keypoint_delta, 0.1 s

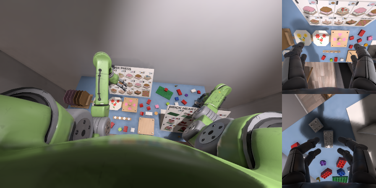R 557 828 292, 0 100 0, -54 0 -84, 47, tips 19 -31 147, 18 31 147, -18 32 147, -18 -32 146. L -186 595 330, 0 100 0, 99 0 -11, 126, tips 18 74 147, 18 -74 147, -18 -74 147, -18 74 147. Base. Camera 1668, 0 91 42, 100 0 0

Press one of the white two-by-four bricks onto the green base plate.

R501500500501499504496499497i500500500m500500500r500500500 L500500500 B500500500
